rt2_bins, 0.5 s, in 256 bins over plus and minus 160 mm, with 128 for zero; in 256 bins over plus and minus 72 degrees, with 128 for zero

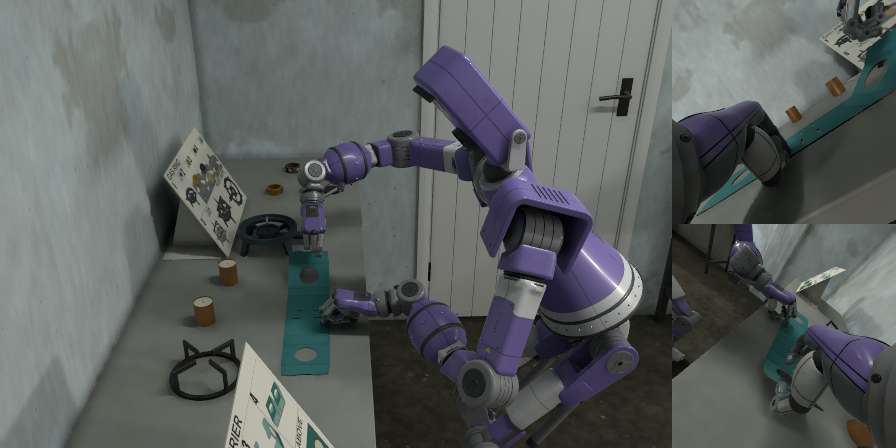R 522 -202 66, 0 10 -99, 0 99 10, 18, tips 17 23 106, 17 69 107, 6 44 74, -10 40 66. L 505 33 9, 66 -3 -75, -75 4 -66, 0, tips 21 -44 81, 17 -50 125, 6 -44 74, -10 -40 66. Base. Camera 470 1374 946, 0 -89 -45, -100 1 -3

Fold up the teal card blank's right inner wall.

0 128 104 109 148 128 129 221 128 129 128 128 128 128 128 128 128 128 128 128 128 128 128 128 128 128 255 128 128 128 128 128 128 128 128 128 128 128 128 128 128 128
